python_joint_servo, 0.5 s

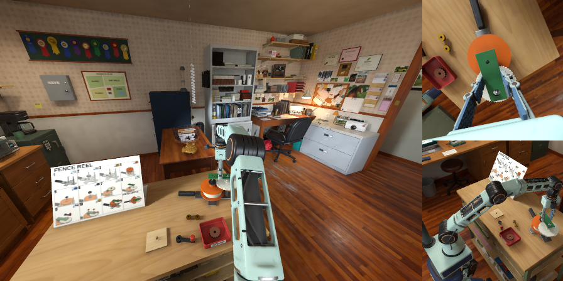R joints 28 48 13 57 -10 76 99, 622 -233 171, 0 0 -100, 91 -42 0, 47. Torso joints 329. Camera 5 98 682, 84 -37 -39, -40 -92 0
arm.servo_j([0.485, 0.836, 0.231, 0.990, -0.177, 1.332, 1.722])
arm.gripper.move(0.047)
torso.move(0.329)

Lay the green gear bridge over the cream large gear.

arm.servo_j([0.484, 0.839, 0.229, 1.001, -0.177, 1.317, 1.724])
arm.gripper.move(0.034)
